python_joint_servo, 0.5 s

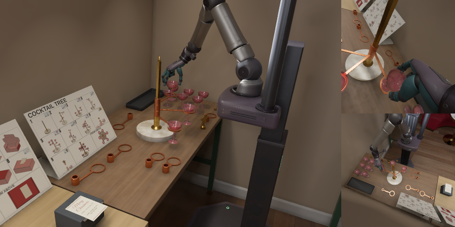R joints 14 38 -26 104 72 54 -120, 496 -162 246, -2 2 -100, 83 56 0, 69, tips 15 8 125, 23 95 127, 6 88 125, -10 43 56, -22 42 51. Torso joints 779. Base. Camera -151 1326 775, 37 -84 -41, -90 -42 6
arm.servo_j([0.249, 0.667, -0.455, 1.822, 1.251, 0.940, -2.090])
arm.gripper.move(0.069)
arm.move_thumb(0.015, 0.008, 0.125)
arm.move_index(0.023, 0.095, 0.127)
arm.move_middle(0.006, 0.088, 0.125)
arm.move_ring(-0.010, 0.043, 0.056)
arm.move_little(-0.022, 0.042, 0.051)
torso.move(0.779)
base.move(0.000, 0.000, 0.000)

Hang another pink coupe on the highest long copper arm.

arm.servo_j([0.286, 0.748, -0.407, 1.821, 1.327, 0.902, -2.186])
arm.gripper.move(0.054)
arm.move_thumb(0.015, 0.017, 0.125)
arm.move_index(0.022, 0.097, 0.126)
arm.move_middle(0.006, 0.079, 0.124)
